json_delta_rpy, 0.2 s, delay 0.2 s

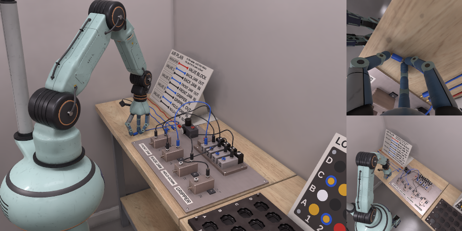R 399 196 9, -11 -1 -99, 99 6 -11, 24, tips 0 -42 146, 10 5 147, -6 4 148. Camera -279 -1015 755, 53 73 -44, 81 -59 -2

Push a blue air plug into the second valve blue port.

{"arm": {"grip": 0.06, "thumb": {"thumb_x": 0.0, "thumb_y": 0.9, "thumb_z": 1.0}, "index": {"index_x": 1.4, "index_y": 0.0, "index_z": 0.2}}}
